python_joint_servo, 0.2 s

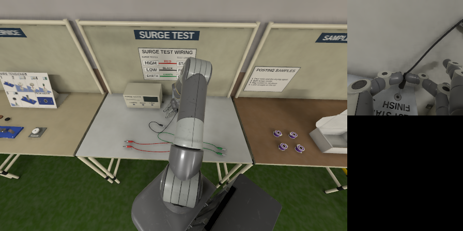R joints 57 56 15 88 -31 36 -95, 509 -455 40, 10 -7 -99, 58 81 0, 4, tips 0 -17 159, 30 94 177, 0 11 161, -30 102 174. Torso joints 880. Base. Head -45 50. Camera -5 102 895, 46 -45 -77, -71 -71 0
arm.servo_j([0.988, 0.977, 0.264, 1.544, -0.536, 0.633, -1.654])
arm.gripper.move(0.004)
arm.move_thumb(0.000, -0.017, 0.159)
arm.move_index(0.030, 0.094, 0.177)
arm.move_middle(0.000, 0.011, 0.161)
arm.move_ring(-0.030, 0.102, 0.174)
torso.move(0.880)
base.move(0.000, 0.000, 0.000)
head.move(-0.785, 0.872)

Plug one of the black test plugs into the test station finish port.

arm.servo_j([0.988, 0.986, 0.266, 1.522, -0.538, 0.649, -1.664])
arm.gripper.move(0.000)
arm.move_thumb(0.000, -0.010, 0.154)
arm.move_index(0.030, 0.095, 0.177)
arm.move_middle(0.000, 0.000, 0.155)
arm.move_ring(-0.030, 0.107, 0.170)
head.move(-0.784, 0.872)
